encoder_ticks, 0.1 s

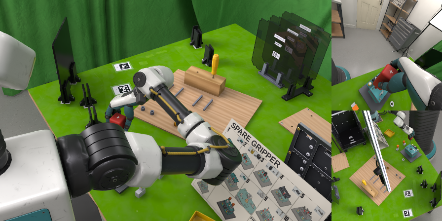R joints 4 58 113 89 -76 -26, 397 -317 274, -12 16 -98, 64 76 5, 34, tips 22 26 127, 20 76 126, 2 73 127, -12 62 121, -28 66 109. Torso joints 457. Base. Camera -435 -99 1088, 69 -31 -66, -39 -92 3
2099,2706,3330,3065,1185,1754,34,22,26,127,20,76,126,2,73,127,-12,62,121,-28,66,109,457,0,0,2048

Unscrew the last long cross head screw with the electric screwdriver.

2094,2702,3328,3060,1184,1751,20,21,75,104,20,48,118,4,52,118,-12,63,121,-28,66,109,457,0,0,2048
